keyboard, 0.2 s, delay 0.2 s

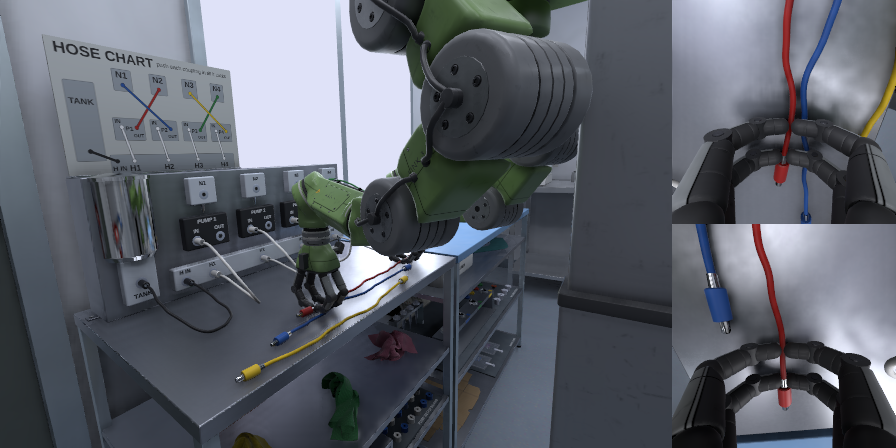R 194 316 1004, 2 100 2, -71 0 71, 1, tips 18 -10 130, 18 8 131, -18 9 130, -18 -10 130. L -52 314 692, -1 100 -2, 78 0 -63, 1, tips 19 14 129, 18 -3 131, -18 -9 130, -18 10 130. Base. Camera 1163, -1 18 98, 100 5 0

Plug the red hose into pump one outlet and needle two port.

R> x1 L> x1 index 0 1 -1 ring 0 -1 0
